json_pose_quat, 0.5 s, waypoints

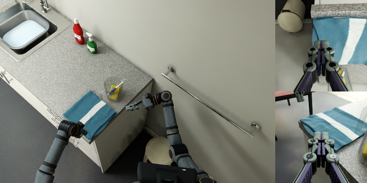R 593 88 130, -14 96 -24, 99 14 0, 0. L 467 345 108, 26 -26 -93, 71 71 0, 0. Camera -105 162 1505, 50 -8 -86, -9 -100 5
{"right": {"position": [0.593, 0.088, 0.130], "rotation": [0.465, -0.515, -0.595, -0.405], "gripper": 0.000}, "left": {"position": [0.467, 0.345, 0.108], "rotation": [0.170, 0.376, 0.908, -0.070], "gripper": 0.000}}

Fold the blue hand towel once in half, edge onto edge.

{"right": {"position": [0.591, 0.087, 0.132], "rotation": [0.472, -0.511, -0.595, -0.403]}, "left": {"position": [0.467, 0.346, 0.107]}}
